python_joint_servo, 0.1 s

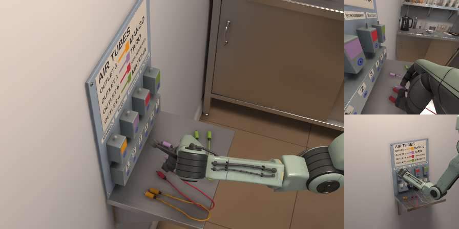R joints -24 27 80 -41 -104 126, 682 92 94, 46 -2 -89, -23 -97 -10, 0, tips 22 41 128, 25 66 130, 8 54 76, -14 52 68. Torso joints 730. Camera 421 879 1291, 20 -61 -77, -94 -33 1
arm.servo_j([-0.410, 0.466, 1.391, -0.724, -1.815, 2.193])
arm.gripper.move(0.000)
arm.move_thumb(0.022, 0.041, 0.128)
arm.move_index(0.025, 0.066, 0.130)
arm.move_middle(0.008, 0.054, 0.076)
arm.move_ring(-0.014, 0.052, 0.068)
torso.move(0.730)

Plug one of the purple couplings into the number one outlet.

arm.servo_j([-0.431, 0.559, 1.239, -0.659, -1.782, 2.212])
arm.move_thumb(0.025, 0.064, 0.116)
arm.move_index(0.029, 0.046, 0.117)
arm.move_middle(0.008, 0.054, 0.075)
arm.move_ring(-0.014, 0.052, 0.067)
